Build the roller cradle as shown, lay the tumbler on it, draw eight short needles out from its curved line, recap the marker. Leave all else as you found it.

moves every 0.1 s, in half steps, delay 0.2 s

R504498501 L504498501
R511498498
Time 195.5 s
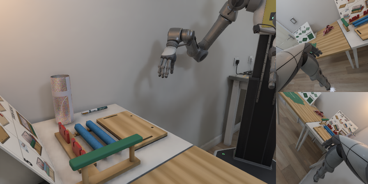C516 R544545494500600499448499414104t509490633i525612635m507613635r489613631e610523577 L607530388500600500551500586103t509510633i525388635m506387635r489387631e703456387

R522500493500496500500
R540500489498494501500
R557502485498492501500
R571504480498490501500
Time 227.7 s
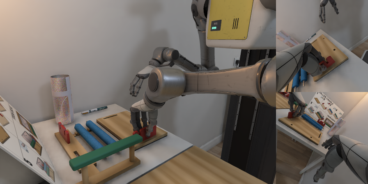C516 R509568474492599494418490443104t509490633i525612635m507613635r489613631e609548522 L507577390503600504556502417001t517461633i525443636m507444634r489444631e572504301

L501496502t506459477
L501494502t506459477
L502492500t506459477
L502488500t506459478
L501488502t506459478
L501490502t506459478
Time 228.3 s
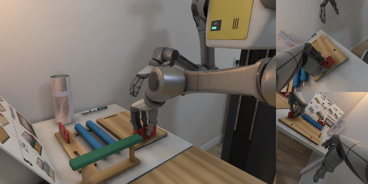C516 R509568474492599494418490443104t509490633i525612635m507613635r489613631e609548522 L507576390503600504556501417001t517461633i525443636m507444634r489444631e572504301

L502492500t506459477
Lt506459477
Lt506459477
L502500500t506459478
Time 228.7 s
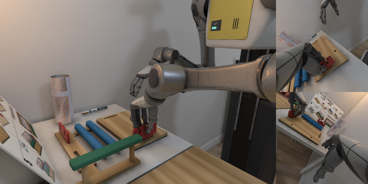C516 R509568474492599494418490443104t509490633i525612635m507613635r489613631e609548522 L507574390503600504556501417001t517461633i525443636m507443634r489444631e571503300

L502502500t506459478
L502504500t506459478
L500504500t506459478
Lt506459478
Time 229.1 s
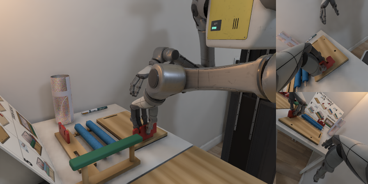C516 R509568474492599494418490443104t509490633i525612635m507613635r489613631e609548522 L507575390503600504556501417001t517461633i525443636m507443634r489444631e572503300

Lt506459478
Lt506459478
Lt506459478
Lt506459478
L501502502t506459477
Lt506459477
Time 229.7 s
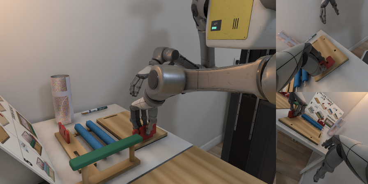C516 R509568474492599494418490443104t509490633i525612635m507613635r489613631e609548522 L507575390503600504556501417001t517461633i525443636m507443634r489444631e571503300

L502502500t506459477
L502502500t507459477
L502502500t507459477
L502502500t507459477i494526485m499512493
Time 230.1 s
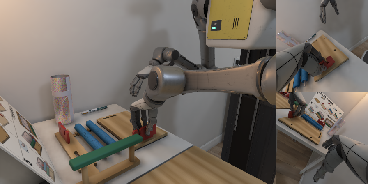C516 R509568474492599494418490443104t509490633i525612635m507613635r489613631e609548522 L507576390503600504556501417001t517461633i525443636m507443634r489444631e572503301

L502502500t507459477
L502504500t507459477
Lt507459478
L501502502t507459478i495526486
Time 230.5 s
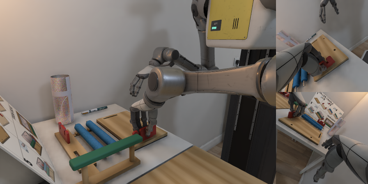C516 R509568474492599494418490443104t509490633i525612635m507613635r489613631e609548522 L507577390503600504556501417001t517461633i525443635m507444634r489444631e572504301

Lt507459478
L502502500t507459478
Lt507459478
Lt507459478
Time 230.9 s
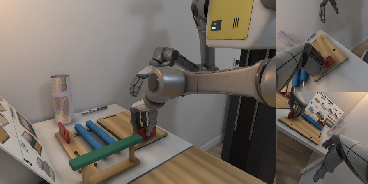C516 R509568474492599494418490443104t509490633i525612635m507613635r489613631e609548522 L507577390503600504556501417001t517461633i524443635m507444634r489444631e572504301

Lt507459478
Lt507459478
L500502500t507459478
L500508500t507459478
L502512500t507459478
L502514500t507459478
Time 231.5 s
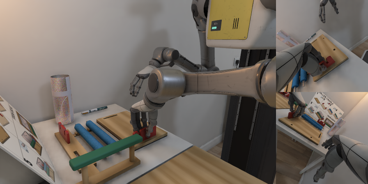C516 R509568474492599494418490443104t509490633i525612635m507613635r489613631e609548522 L507577390503600504556502417001t517461633i524443635m507444634r489444631e572504301

Lt507459478
L500516500t506458477m499510494
Lt506458477
L502516500t506458477i495525487m499510495
Lt506458478
Lt506458478
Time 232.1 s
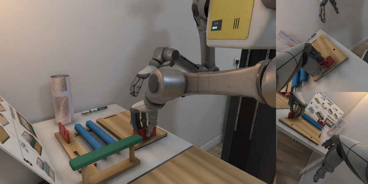C516 R510568474492599494418490443104t509490633i525612635m507613635r489613631e608548521 L507578390502600504556502417001t517461633i524443635m507444634r489445630e572505301

Lt506458478
Lt506458478
Lt506458477
Lt506458477
Lt506458477
Lt506458478
Lt506458478
Lt506458477
Lt506458477
Lt506458477
Lt506458478
Lt506458478
L502514500t506458477
L500508500t506458477
L500504500t506458477
Lt506458477
Lt506458477
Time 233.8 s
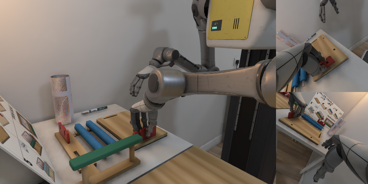C516 R509568474492599494418490443104t509490633i525612635m507613635r489613631e608549522 L507578390503600504556502417001t517461633i525443636m506444634r489445630e572505301

Lt506458477
Lt506458477
Lt506458477m499511494
Lt506458477
Lt506458477
Lt506458477
Lt506458477
Lt506458477
L500504502t506458477
L500502502t506459477
L502500500t506458477
Lt506458477
Lt505459477
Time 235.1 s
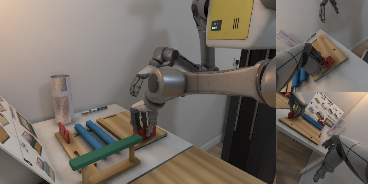C516 R509568474492599494418490443104t509490633i525612635m507613635r489613631e609548522 L507577390503600504556501417001t517461633i525443636m506444634r489445630e572504301

Lt505459477
Lt505459477
Lt505459477
Lt505459477
Lt505459477
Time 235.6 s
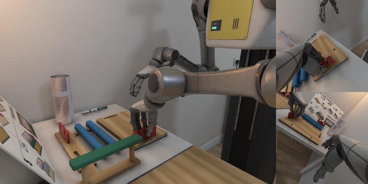C516 R509568474492599494418490443104t509490633i525612635m507613635r489613631e609548522 L507577390503600504556501417001t517461633i525443636m506444634r489444631e572504301

Lt505459477
Lt505459478
Lt505459478
L500498502t505459478
L502494500t505459477
L502490500501500502500t505459478
L502490499503500503500t505459478
L502488499503500503500t505459478
L502490500503498503500t505459478
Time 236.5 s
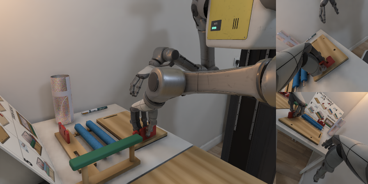C516 R509568474492599494418490443104t509490633i525612635m507613635r489613631e609548522 L507577390502600504556502417001t517461633i525443636m506443634r489444631e572504301

L502492500503498503500t505459478i494526486
Lt505459478
Lt505459478
L502504500t505459478
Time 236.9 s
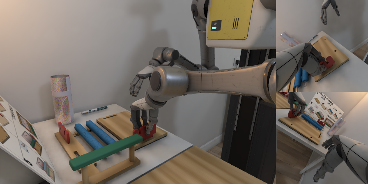C516 R509568474492599494418490443104t509490633i525612635m507613635r489613631e609548522 L507575390500600507557505418001t517461633i525443636m506443634r489444631e574504300

L502506500t505459478
L502506500t505459478
L502506500t505459478
L500508500t505459478
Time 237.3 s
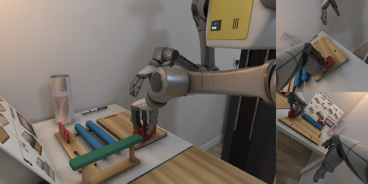C516 R509568474492599494418490443104t509490633i525612635m507613635r489613631e609548522 L507575390500600507557506418001t517461633i525443636m506443634r489444631e574504300

Lt505459478
L500506498t505459478
Lt505459478
Lt505459478
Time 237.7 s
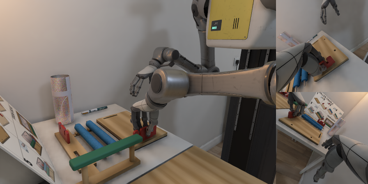C516 R509568474492599494418490443104t509490633i525612635m507613635r489613631e609548522 L507577390500600507557506418001t517461633i525443636m506443634r489444631e574505300

Lt505459478
Lt505459478
Lt505459478
L501500502t505459478
L502502500t505459478
Lt505459478
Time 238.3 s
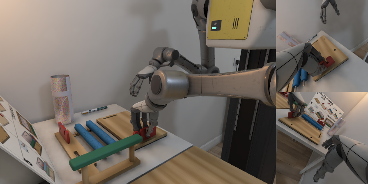C516 R509568474492599494418490443104t509490633i525612635m507613635r489613631e609548522 L507577390500600507557506418001t517461633i525443636m506443634r489444631e575505300

L502502500t505459478
Lt505459478
L502504500t505459478
L502506500t505459478
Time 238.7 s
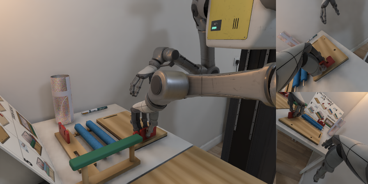C516 R509568474492599494418490443104t509490633i525612635m507613635r489613631e609548522 L507577390500600507557506418001t517461633i525443636m506443634r489444631e575505300

Lt505459478
L502506500t505459478
Lt505459478
Lt505459478
L502508500t504459478
Lt504459478
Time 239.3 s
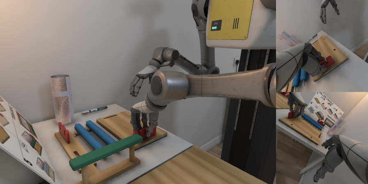C516 R509568474492599494418490443104t509490633i525612635m507613635r489613631e609548522 L507578390500600507557506418001t517461633i525443636m506444634r489444631e575506301

L502498500t504459478
Lt504459478r500506497
Lt504460478
Lt504459478
Lt504460478
Lt504460478
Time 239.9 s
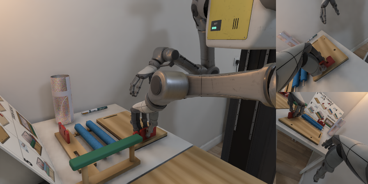C516 R509568474492599494418490443104t509490633i525612635m507613635r489613631e609548522 L507577390500600507557506418001t517461633i525443636m506443634r489444631e575506300

Lt504460478
Lt504459478
Lt504460478r500505498
Lt504460478
Lt504460478
Lt504460478r500506497
Lt504460478
L502498500t504460478m500512493
Lt504460478
Lt504460478
Lt504460478m497511494
Lt504460478
Lt504460478
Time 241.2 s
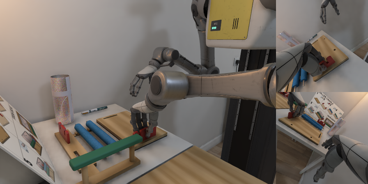C516 R509568474492599494418490443104t509490633i525612635m507613635r489613631e609548522 L507577390500600507557506418001t517461633i525443636m509444634r489444631e575505300

Lt504460478
Lt504460478m499512493
Lt504460478
Lt504460478
Lt504460478
Lt504460478
L502496500t504460478
Lt504460478
Lt504460478
L502494500t504460478
Lt504460478
Lt504460478
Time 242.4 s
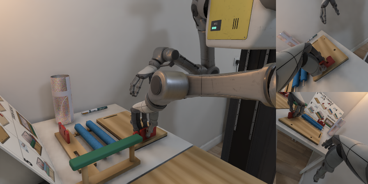C516 R509568474492599494418490443104t509490633i525612635m507613635r489613631e609548522 L507577390500600507557506418001t517461633i525443636m507443634r489444631e575505300

Lt504460478
Lt504460478
Lt504460478
Lt504460478
Lt504460479
Lt504460479
Lt504460478
L502498500t504460478
L502500500t504460479i494525486
Lt502478492i497513494m499506497r500503499
Lt500499500i499500500m500500501r500500501
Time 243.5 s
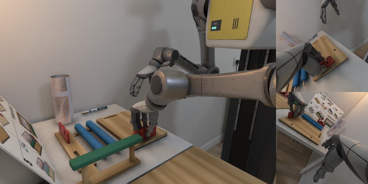C516 R509568474492599494418490443104t509490633i525612635m507613635r489613631e609548522 L507577390500600507557506418001t517461633i525443636m507443634r489444631e575505300

Lt500500499i500499500m500499500r500499500
Lt500500499
Lt500500499i500499499m500499499r500499499
Li500499500m500499500r500498500
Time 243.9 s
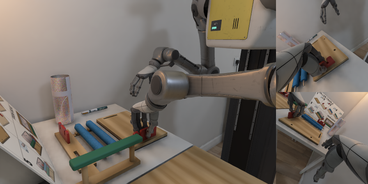C516 R509568474492599494418490443104t509490633i525612635m507613635r489613631e609548522 L507577390500600507557506418005t516463634i525441636m507442635r489443631e575505300

Lt499503500i500495500m500494500r500495500
Lt499507501i500489500m500490501r500490500
Lt498510501i500488500m500488501r500487500
Lt498510501i500488500m500488501r500486501
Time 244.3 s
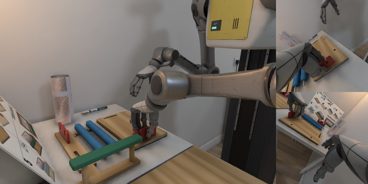C516 R509568474492599494418490443104t509490633i525612635m507613635r489613631e609548522 L507577390500600507557506418011t516465633i525438636m507438634r489439631e575505300

Li500492500m500492500r500490501
Lt500502500m500495500
hold
hold
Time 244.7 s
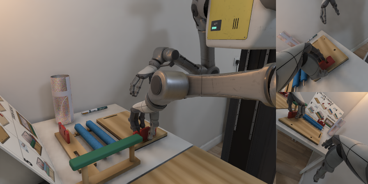C516 R509568474492599494418490443104t509490633i525612635m507613635r489613631e609548522 L507577390500600507557506418035t514476634i525424636m507425635r489424632e575505300

hold
hold
hold
L502500500498500500500t501496500i500504500m500504500r500504500
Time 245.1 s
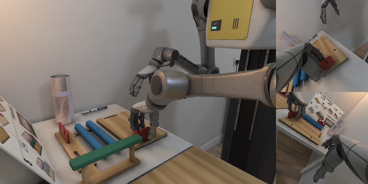C516 R509568474492599494418490443104t509490633i525612635m507613635r489613631e609548522 L507577390500600507557506418036t514475634i525423635m507423635r489423632e575505300

L504500501496498501500t500495499i500503499m500501499r500506500
L504500501496496501500t502481495i499510497m499505498
L504500501496496501500t500499500i500502500m500502500r500502500
L504502501496496501500t500501501i500501501m500503501r499503500
L504502501496496501500t499504502i500500501m500503501r499504500
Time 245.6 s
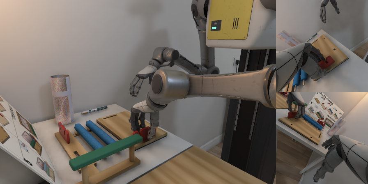C516 R509568474492599494418490443104t509490633i525612635m507613635r489613631e609548522 L508578390500600505558504419024t516468633i525428634m507426634r489428632e575507301

Lt500499501i500503500m500504500
L502498500498500501500t500498501i500504500m500504500r500502500
Lt500495499m500502500
Lt502480494i499510497m500506498
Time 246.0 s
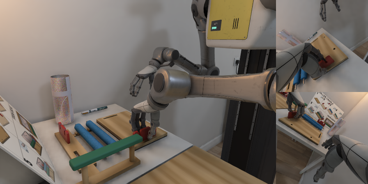C516 R509568474492599494418490443104t509490633i525612635m507613635r489613631e609548522 L508578390499600502560502420021t516468634i525430635m506430635r488432632e576508302

Lt500498500i500501500m500502500r500502500
Lt500502502i500502501m500504501r500505500
Lt498508502i501496501m500503501r500506500
Lm500505500r500506500
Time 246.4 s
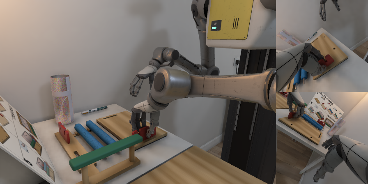C516 R509568474492599494418490443104t509490633i525612635m507613635r489613631e609548522 L508578390499600501560502420005t517458632i524436634m507436634r488433632e576509302

Lm500505500r500506500
Lm500505500r500506500
Li500499500m500505500
Lt500494499i499502500m500501499r500499499
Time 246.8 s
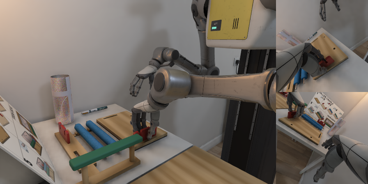C516 R509568474492599494418490443104t509490633i525612635m507613635r489613631e609548522 L508578390499600501560502420013t516466634i525433635m507440635r488441632e576509302

L502500500t501489497i499505499m500502498
Lt501485496i499507498m499503498
Lt501489496m499504497r500502499
Lt500490497i500504499m499507497
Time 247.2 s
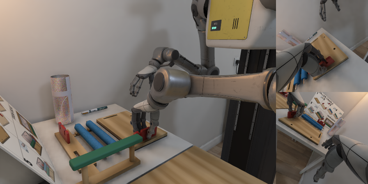C516 R509568474492599494418490443104t509490633i525612635m507613635r489613631e609548522 L508578390499600501560502420008t516462634i524434635m507441635r488441631e576509302

Lt500491497r501504498
Lt500491497
Lt500490497m500507497
Lt500490497r500502499
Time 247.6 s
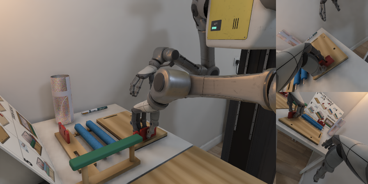C516 R509568474492599494418490443104t509490633i525612635m507613635r489613631e609548522 L508578390499600501560502420004t517460633i524439634m506441636r488441631e576509302

L502500500t500490497
Lt500490497m500507497
Lt500490497
L502502500t500490497
Lt500490497
L502504499t500490497
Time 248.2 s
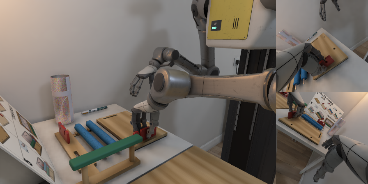C516 R509568474492599494418490443104t509490633i525612635m507613635r489613631e609548522 L508578390499600502560502420004t517460633i524439634m507441636r489441631e576509302

Lt500490497
L502504500t500490497
L502506500t499490497
Lt499490497
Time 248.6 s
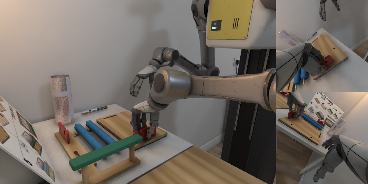C516 R509568474492599494418490443104t509490633i525612635m507613635r489613631e609548522 L508578390499600502560502420003t517460633i524439634m507441636r489441631e576509302

L504506499t499490497
Lt499490497
Lt499490497
Lt499490497
Lt499490497i499502499
Lt499490497
L502498500500500500500t499490497
Lt499490497
Lt499490497
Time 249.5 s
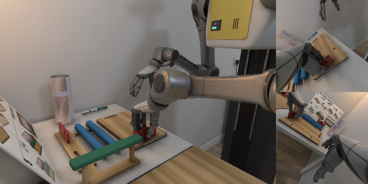C516 R509568474492599494418490443104t509490633i525612635m507613635r489613631e609548522 L508579390498600502560502420003t517460633i524439633m507441636r489441631e576509302

L502500500t499490497m499508497
L502498500t499490497
Lt499490497
Lt499489497m500508496
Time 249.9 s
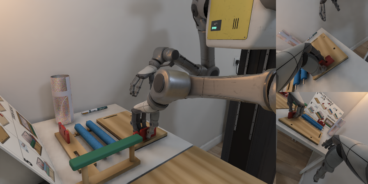C516 R509568474492599494418490443104t509490633i525612635m507613635r489613631e609548522 L508578390498600502560502420003t517460633i524439633m506441636r489441631e576509302

Lt499489497
L502500500t499489497
L502504500t498490497i500502500
L502506500t499493498i500501500m500505498r500501500
Lt500498500m500501500
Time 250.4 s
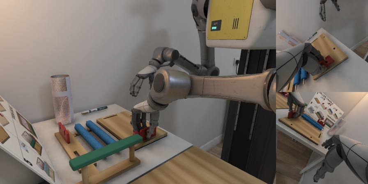C516 R509568474492599494418490443104t509490633i525612635m507613635r489613631e609548522 L508578390498600502560502420003t517460634i524439633m507441636r489441631e576509302

Lt500501500i500499500m500499500r500499500
hold
Lt500501500i500498500m500499500r500499500
Lm500499500r500499500
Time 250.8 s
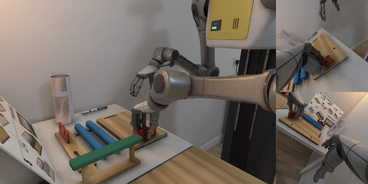C516 R509568474492599494418490443104t509490633i525612635m507613635r489613631e609548522 L508579390498600502560502420006t517462634i524439634m507440636r489440631e576509302

Lt500501500r500499500
Lt499504499i500495500m500495499r500495500
Lt499504500i500494501m500493499r500492500
Lt499504500i501494501m500493499
Li501496501r500496500
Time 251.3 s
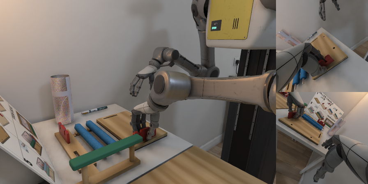C516 R509568474492599494418490443104t509490633i525612635m507613635r489613631e609548522 L508579390498600502560502420012t516464634i524435634m507436635r489437631e576509302

Lt499505500i501494501m500495500r500495500
L502496500t499506500i500494500m500495500r500494500
Li500497500
hold
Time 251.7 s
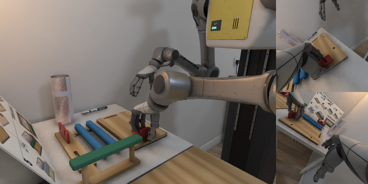C516 R509568474492599494418490443104t509490633i525612635m507613635r489613631e609548522 L508579390498600502560502420024t515469634i525428635m507429635r489429631e576509302

hold
Lt500502500i500498500m500497500r500498500
Lt499504500i500497500m500496500r500496500
hold
hold
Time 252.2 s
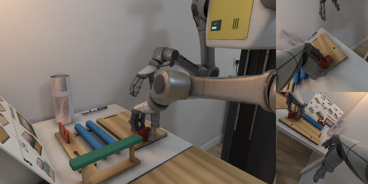C516 R509568474492599494418490443104t509490633i525612635m507613635r489613631e609548522 L508579390498600502560502420031t515473634i525425635m507426635r489425631e576509302

hold
hold
L502486500t500502500i500497500m500498500r500498500
L500472502t499503500i500496500m500496500r500497500
L500458502500498498500r500497500
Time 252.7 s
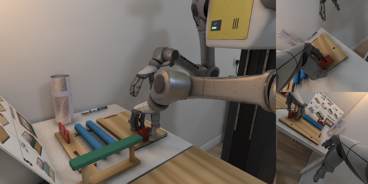C516 R509568474492599494418490443104t509490633i525612635m507613635r489613631e609548522 L508579390498600502560502420037t514476634i525423635m507422635r489422631e576509302

L502450500500496498500
L502458500500490500500t500501500
L503474503500482500500
L503486503500476500500
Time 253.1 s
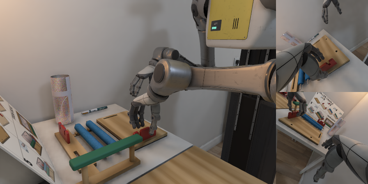C516 R509568474492599494418490443104t509490633i525612635m507613635r489613631e609548522 L508571390499600502561502421044t514479634i525419635m507419635r489418631e575505300

L503492503498472500500
L503496503498472500500
L503498503500472500500
L501498504500472500500
